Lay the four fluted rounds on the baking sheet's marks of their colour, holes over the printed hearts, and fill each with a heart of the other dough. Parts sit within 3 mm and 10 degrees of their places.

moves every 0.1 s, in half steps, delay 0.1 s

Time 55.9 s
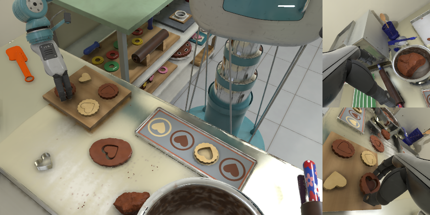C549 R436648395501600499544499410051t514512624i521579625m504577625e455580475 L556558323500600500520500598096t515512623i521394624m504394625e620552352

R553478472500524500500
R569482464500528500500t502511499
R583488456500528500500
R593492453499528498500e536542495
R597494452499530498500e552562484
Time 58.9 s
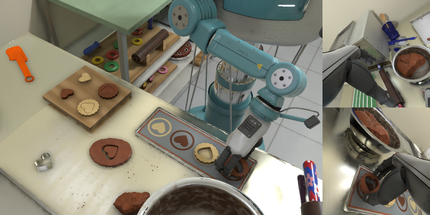C549 R547651339499600499421499438051t515512624i521579625m504577625e521600413 L556558323500600500520500598096t515512623i521394624m504394625e620552352

R500502500
R498504501
R495506503e490500494
R493506504e485498492
R495506503e486498491
R496508502e491498491
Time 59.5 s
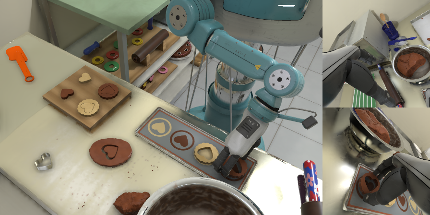C549 R547652340499600499422499438051t515512624i521579625m504577625e519600412 L556558323500600500520500598096t515512623i521394624m504394625e620552352

R498512501e494498492
R500512500e495498491
R500510500e495496491
R500510500e495496491
R500510500e495496491
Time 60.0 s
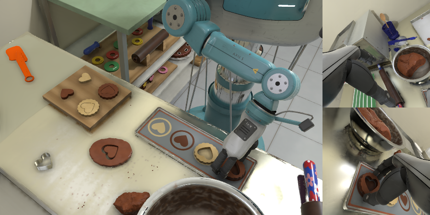C549 R546655340499600499422499438051t515512624i521579625m504577625e517599410 L556558323500600500520500598096t515512623i521394624m504394625e620552352

R498512501e495496491
R498500501e504502503
hold
hold
hold
